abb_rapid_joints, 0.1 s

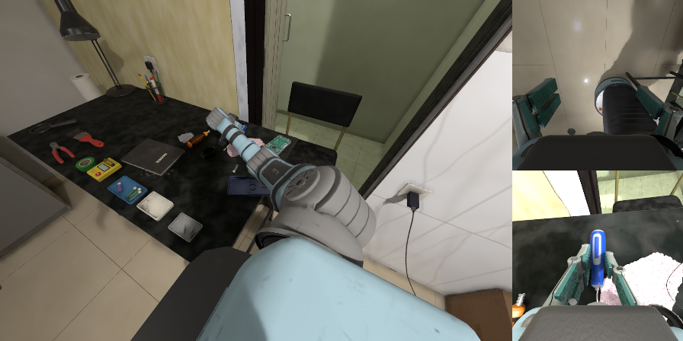R joints 39 35 62 -11 -81 71, 471 -621 27, 15 -69 -71, -99 -6 -16, 24. L joints 70 0 45 0 -115 0, 553 212 92, 0 0 -100, 0 -100 0, 120. Torso joints 253. Camera 59 -68 531, 33 -57 -75, -87 -50 0
T_ROB_R: MoveAbsJ [39.0,35.5,61.5,-10.9,-81.0,71.4], vmax, fine, tool0;
T_ROB_R: g_MoveTo 23.9;
T_ROB_L: MoveAbsJ [69.7,0.0,45.3,0.0,-115.1,0.0], vmax, fine, tool0;
T_ROB_L: g_MoveTo 120.0;
Set_torso [253.1];

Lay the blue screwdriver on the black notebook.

T_ROB_R: MoveAbsJ [40.7,34.7,59.4,-12.0,-80.3,71.1], vmax, fine, tool0;
T_ROB_R: g_MoveTo 0.0;
T_ROB_L: MoveAbsJ [69.8,0.0,45.1,0.0,-115.0,0.0], vmax, fine, tool0;
